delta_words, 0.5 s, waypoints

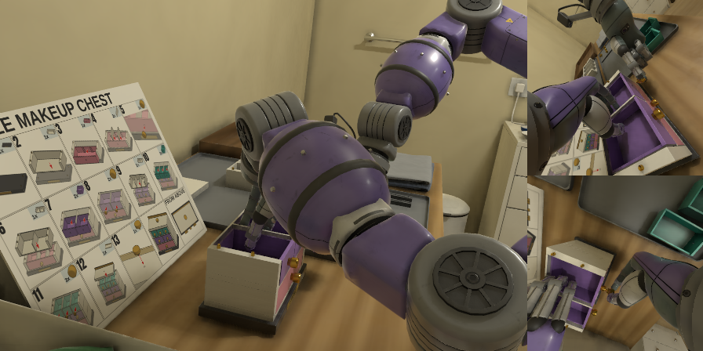R 115 339 723, -51 34 -79, 14 94 32, 2, tips 15 35 124, 16 58 125, 7 45 63, -11 43 56. L 18 330 707, -25 97 8, -29 0 -96, 30, tips 15 -24 124, 21 -69 125, 4 -69 125, -13 -70 122. Base. Camera 426, 3 32 95, 100 -9 0

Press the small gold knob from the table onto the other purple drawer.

R left 3 away 1 tipaway 0 close 2t501512496i502487496m500500500r500500500 L down 4 away 1t500500500i501500500m500501500r500500500 B501500500
